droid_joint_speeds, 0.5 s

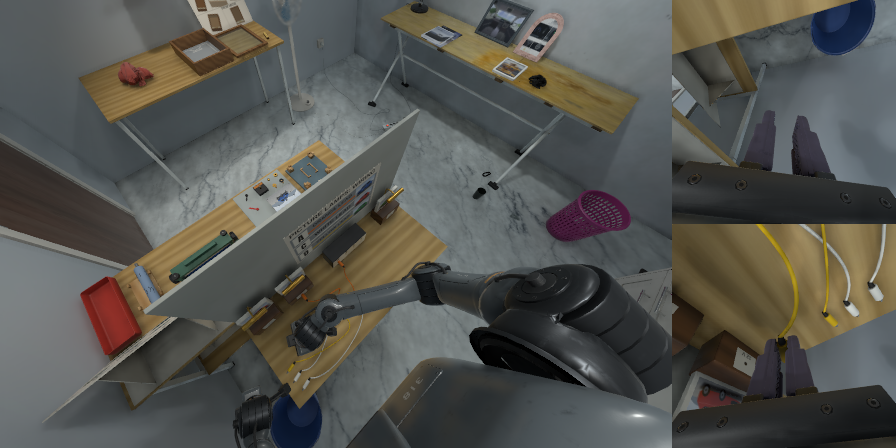R joints 13 15 -66 93 -34 -58 34, 277 77 113, 13 31 -94, -93 38 0, 11. L joints -19 42 -47 113 31 -79 94, 222 287 112, 13 32 -94, -92 39 0, 22. Torso joints 688. Base. Camera 207 -40 979, 33 -28 -90, -65 -76 0

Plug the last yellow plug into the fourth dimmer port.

[-0.21, 0.34, 0.02, 0.46, 0.68, -0.31, 0.41, 1.00, 0.53, -0.26, -0.60, -0.24, 0.32, -0.42, 0.58, 0.76, 0.000, 0.000, 0.000, 0.000]
